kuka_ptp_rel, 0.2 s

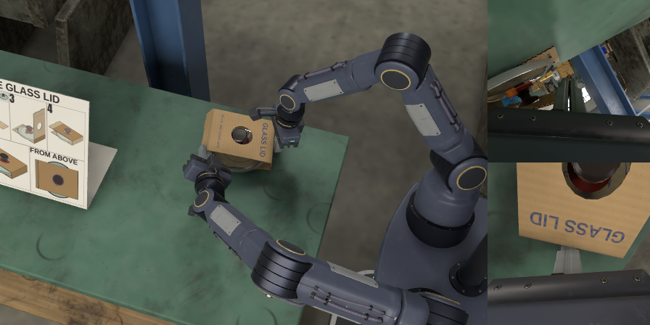R joints -27 39 -40 102 16 37 132, 499 -222 17, 14 8 -99, 50 -87 0, 0. L joints -4 67 17 69 70 25 19, 670 -126 62, 41 -84 -35, 81 17 56, 2. Torso joints 480. Camera 291 665 1394, 17 -50 -85, -95 -30 -1

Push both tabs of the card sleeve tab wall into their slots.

R: GRIP(0.4)
L: PTP_REL {A1 -1.67, A2 0.70, A3 -3.64, A4 -2.35, A5 -2.42, A6 3.98, A7 8.98}
L: GRIP(0.5)
